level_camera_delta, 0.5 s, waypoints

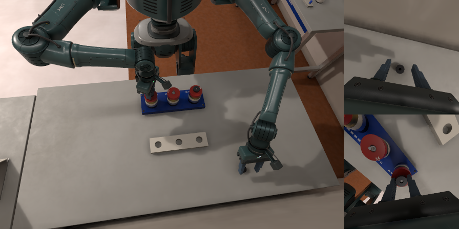R -69 666 383, 1 100 0, -33 0 -94, 29. L 327 727 80, 5 87 -49, -99 -1 -12, 56. Base. Camera 787, 3 92 39, 100 -3 0

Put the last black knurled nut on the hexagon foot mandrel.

R501500500502627499493 L500500500 B500500500
